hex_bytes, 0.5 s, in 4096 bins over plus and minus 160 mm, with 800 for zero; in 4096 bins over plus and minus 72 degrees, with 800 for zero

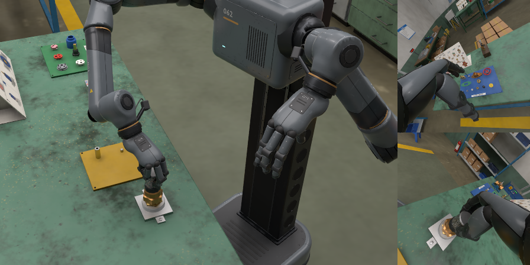R -105 988 1032, 0 100 1, 71 1 -70, 33, tips 17 22 123, 26 71 124, 6 71 124, -14 42 56. L 183 676 788, 0 100 0, 73 0 68, 96, tips 17 13 122, 29 -106 123, 6 -107 125, -18 -107 121. Base. Camera 1106, 1 63 78, 100 -2 0

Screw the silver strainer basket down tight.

7FD8157F77FC80BD50D0B80984C7E68007E17FC8007E27F3800800800800800800800800800000800800800800800800800800800800800800800800800
